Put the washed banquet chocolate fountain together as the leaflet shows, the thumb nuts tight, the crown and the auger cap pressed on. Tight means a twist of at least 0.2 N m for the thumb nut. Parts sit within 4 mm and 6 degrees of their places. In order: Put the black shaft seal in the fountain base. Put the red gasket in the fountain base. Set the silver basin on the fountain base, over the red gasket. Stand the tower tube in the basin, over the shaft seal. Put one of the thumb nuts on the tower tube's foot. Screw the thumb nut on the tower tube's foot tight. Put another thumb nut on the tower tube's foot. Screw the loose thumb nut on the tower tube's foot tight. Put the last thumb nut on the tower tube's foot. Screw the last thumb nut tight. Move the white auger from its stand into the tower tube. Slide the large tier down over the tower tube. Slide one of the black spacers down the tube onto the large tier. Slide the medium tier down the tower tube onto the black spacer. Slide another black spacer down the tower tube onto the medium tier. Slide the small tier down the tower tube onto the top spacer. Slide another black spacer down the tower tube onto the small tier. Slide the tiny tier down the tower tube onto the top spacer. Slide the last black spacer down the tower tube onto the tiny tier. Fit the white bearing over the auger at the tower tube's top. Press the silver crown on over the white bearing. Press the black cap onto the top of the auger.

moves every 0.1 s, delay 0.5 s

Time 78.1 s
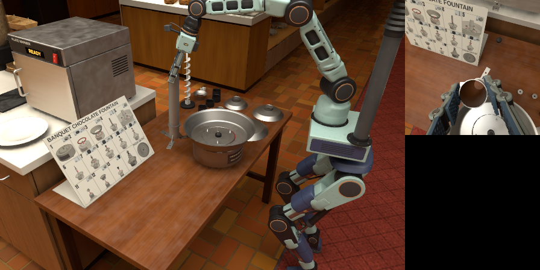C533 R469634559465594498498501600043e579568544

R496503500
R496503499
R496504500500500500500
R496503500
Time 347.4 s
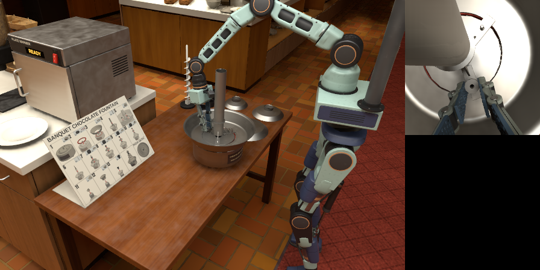C533 R506700572515598484428500431023e557571584

R501499501500517499500
R501499501500517500500
R501499501501517500500
R501499501501514500500
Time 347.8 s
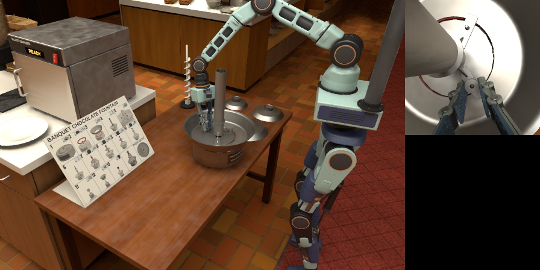C533 R506700572510598481413500452023e559568585

R501499500500510499500
R500499500500505499500
R500499500500502500500
hold
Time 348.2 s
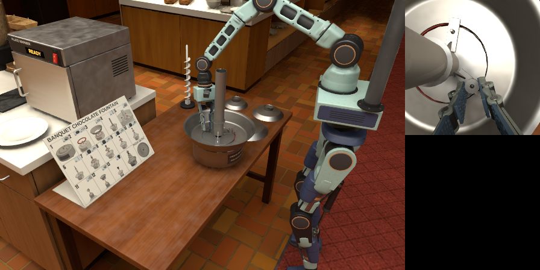C533 R507700572505597478403500476023e560566585

hold
hold
hold
R500499501
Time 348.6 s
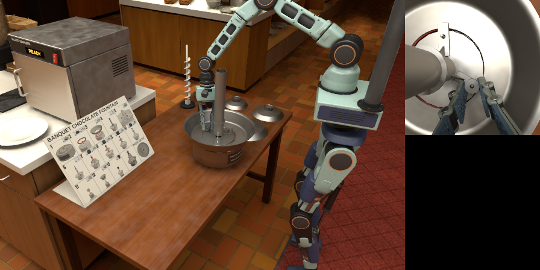C533 R507700572503598478401500489023e560565585

hold
R500498501
hold
hold
R500498501500500500515
R500498501500500500508
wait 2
R500501499500496500500
R500501499500489500500
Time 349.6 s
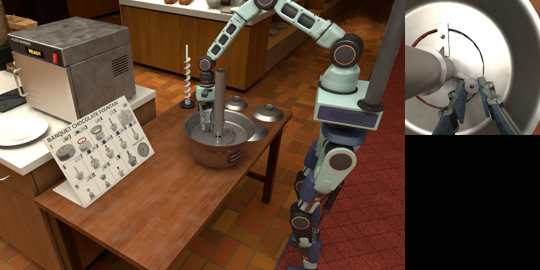C533 R507700572503598478401500489024e561565585

R499500499500481500500
R499500499500474500500
R499500500500470500500
R499500499500469500500
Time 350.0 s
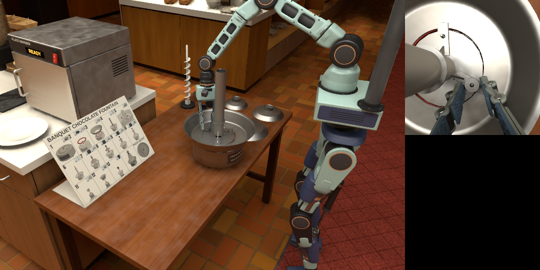C533 R507699572503598478401500487031e561565585

R499500499500469500500
R499500498500469500500e493507492
R499500499501469500500
R499500499501469500500
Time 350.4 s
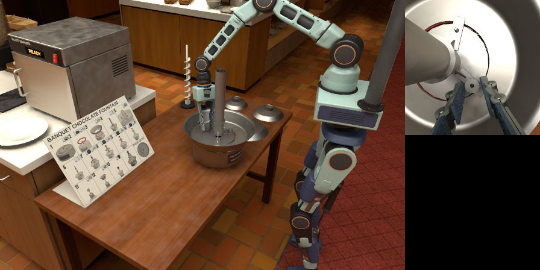C533 R506699572510598481412500452031e559568586

R499500499500473500500
R499500499500478500500
R500501499500486500500
R500500500500494500500
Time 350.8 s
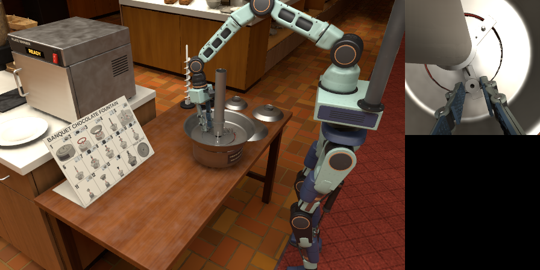C533 R505699572518598488444500417031e556572583

R500500500
hold
hold
hold
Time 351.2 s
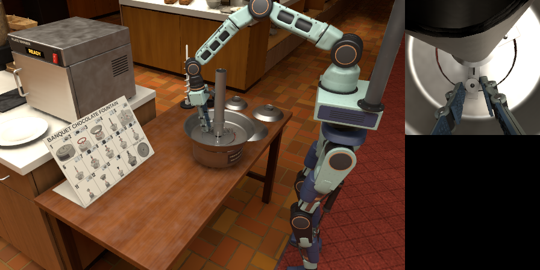C533 R505699572521598494474500404031e555573581

hold
R500501500
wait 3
R500500500500500500485
hold
